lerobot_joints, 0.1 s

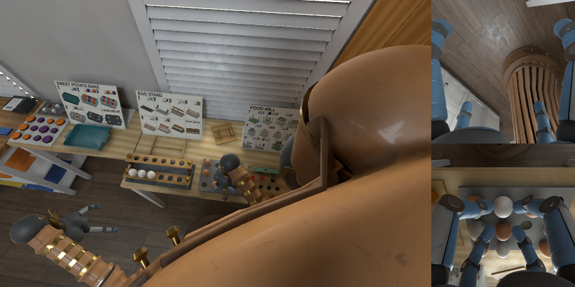R joints 2 -34 -2 133 -1 -99 -4, 281 -237 88, 0 0 -100, 100 6 0, 52, tips 0 -36 179, 35 0 179, 0 35 179, -35 0 179. L joints -3 -6 27 118 3 -113 127, 435 418 131, 0 0 -100, 86 -50 0, 195, tips 0 110 179, 110 0 179, 0 -110 179, -110 0 179. Torso joints 562. Base. Camera 88 -37 991, 42 -28 -86, -56 -83 0
{"right_j1.pos": 1.9, "right_j2.pos": -34.0, "right_j3.pos": -1.6, "right_j4.pos": 133.1, "right_j5.pos": -0.9, "right_j6.pos": -98.9, "right_j7.pos": -4.3, "right_grip.pos": 26, "right_thumb_x.pos": 0.0, "right_thumb_y.pos": -35.8, "right_thumb_z.pos": 178.5, "right_index_x.pos": 35.1, "right_index_y.pos": 0.3, "right_index_z.pos": 179.0, "right_middle_x.pos": 0.3, "right_middle_y.pos": 35.3, "right_middle_z.pos": 179.3, "right_ring_x.pos": -35.3, "right_ring_y.pos": -0.1, "right_ring_z.pos": 179.1, "left_j1.pos": -2.7, "left_j2.pos": -6.1, "left_j3.pos": 27.1, "left_j4.pos": 118.4, "left_j5.pos": 3.1, "left_j6.pos": -113.0, "left_j7.pos": 126.8, "left_grip.pos": 100, "left_thumb_x.pos": 0.0, "left_thumb_y.pos": 109.8, "left_thumb_z.pos": 178.8, "left_index_x.pos": 109.8, "left_index_y.pos": 0.0, "left_index_z.pos": 178.8, "left_middle_x.pos": 0.0, "left_middle_y.pos": -109.8, "left_middle_z.pos": 178.8, "left_ring_x.pos": -109.8, "left_ring_y.pos": 0.0, "left_ring_z.pos": 178.8, "t1.pos": 562.4, "forward.pos": 0.0, "left.pos": 0.0, "turn_left.pos": 0.0}

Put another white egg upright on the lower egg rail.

{"right_j1.pos": 1.8, "right_j2.pos": -34.3, "right_j3.pos": -1.7, "right_j4.pos": 130.7, "right_j5.pos": -1.0, "right_j6.pos": -96.2, "right_j7.pos": -4.1, "right_grip.pos": 26, "right_thumb_x.pos": 0.0, "right_thumb_y.pos": -35.8, "right_thumb_z.pos": 178.5, "right_index_x.pos": 35.0, "right_index_y.pos": 0.3, "right_index_z.pos": 179.1, "right_middle_x.pos": 0.3, "right_middle_y.pos": 35.2, "right_middle_z.pos": 179.3, "right_ring_x.pos": -35.2, "right_ring_y.pos": -0.1, "right_ring_z.pos": 179.1, "left_j1.pos": -2.7, "left_j2.pos": -6.1, "left_j3.pos": 27.1, "left_j4.pos": 118.4, "left_j5.pos": 3.1, "left_j6.pos": -113.0, "left_j7.pos": 126.8, "left_grip.pos": 100, "left_thumb_x.pos": 0.0, "left_thumb_y.pos": 109.8, "left_thumb_z.pos": 178.8, "left_index_x.pos": 109.9, "left_index_y.pos": 0.0, "left_index_z.pos": 178.8, "left_middle_x.pos": 0.0, "left_middle_y.pos": -109.8, "left_middle_z.pos": 178.8, "left_ring_x.pos": -109.8, "left_ring_y.pos": 0.0, "left_ring_z.pos": 178.8, "t1.pos": 562.4, "forward.pos": -0.1, "left.pos": 0.0, "turn_left.pos": 0.0}
